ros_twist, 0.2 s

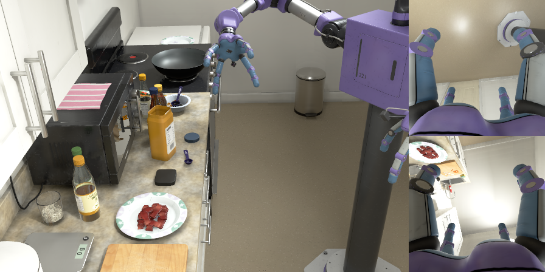R 572 -275 371, 49 76 -42, -28 60 75, 195, tips 0 -110 179, 109 0 179, 0 109 179, -109 0 179. L 444 406 289, 0 0 -100, 0 -100 0, 195, tips 0 110 179, 110 0 179, 0 -110 179, -110 0 179. Camera 1510 968 1036, -47 -72 -51, -82 56 -4

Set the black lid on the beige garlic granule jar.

right_twist: {linear: {x: 0.103, y: 0.022, z: 0.032}, angular: {x: 0.56, y: -0.38, z: -0.36}}
right_gripper: {position: 0.195}
right_thumb: {thumb_x: 0.000, thumb_y: 0.000, thumb_z: 0.000}
right_index: {index_x: 0.000, index_y: 0.000, index_z: 0.000}
right_middle: {middle_x: 0.000, middle_y: 0.000, middle_z: 0.000}
right_ring: {ring_x: 0.000, ring_y: 0.000, ring_z: 0.000}
left_twist: {linear: {x: 0.000, y: 0.000, z: 0.000}, angular: {x: 0.00, y: 0.00, z: 0.00}}
left_gripper: {position: 0.195}
left_thumb: {thumb_x: 0.000, thumb_y: 0.000, thumb_z: 0.000}
left_index: {index_x: 0.000, index_y: 0.000, index_z: 0.000}
left_middle: {middle_x: 0.000, middle_y: 0.000, middle_z: 0.000}
left_ring: {ring_x: 0.000, ring_y: 0.000, ring_z: 0.000}
